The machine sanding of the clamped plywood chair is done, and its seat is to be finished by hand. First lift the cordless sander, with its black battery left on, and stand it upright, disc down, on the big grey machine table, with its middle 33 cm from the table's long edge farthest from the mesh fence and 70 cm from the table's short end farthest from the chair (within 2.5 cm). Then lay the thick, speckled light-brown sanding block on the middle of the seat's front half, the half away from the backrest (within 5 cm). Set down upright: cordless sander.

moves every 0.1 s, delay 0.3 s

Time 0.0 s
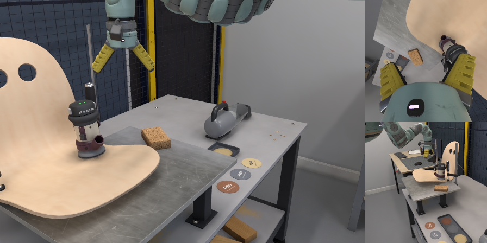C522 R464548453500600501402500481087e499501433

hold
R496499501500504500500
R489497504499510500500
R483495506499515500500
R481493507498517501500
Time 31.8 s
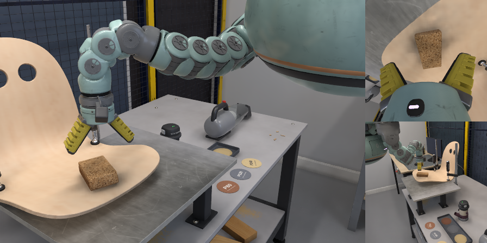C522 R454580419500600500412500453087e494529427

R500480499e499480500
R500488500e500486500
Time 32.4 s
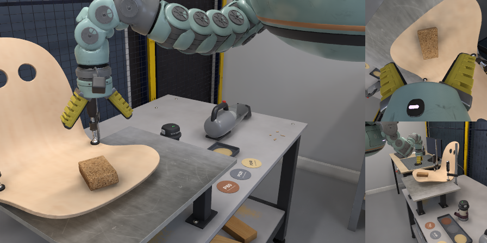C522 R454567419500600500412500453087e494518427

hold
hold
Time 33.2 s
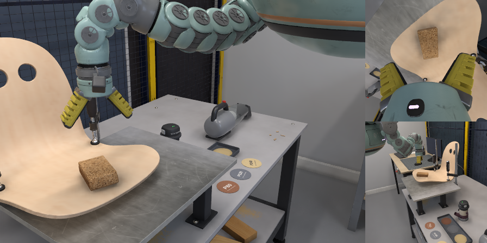C522 R454567419500600500412500453087e494518427

hold
hold
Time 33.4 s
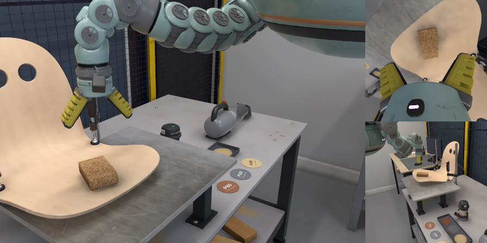C522 R454567419500600500412500453087e494518427

done
